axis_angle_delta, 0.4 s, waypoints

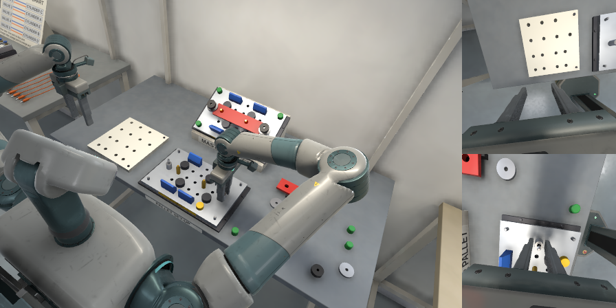R 499 -72 49, 0 0 -100, -100 -1 0, 30. L 399 493 186, 0 0 -100, 0 -100 0, 66. Base. Camera -45 -347 867, 64 31 -71, 52 -85 9

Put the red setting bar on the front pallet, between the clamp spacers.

right position: 0.0 -0.1 2.8
left position: 0.0 0.0 0.0
base: 0.0 0.0 0.0
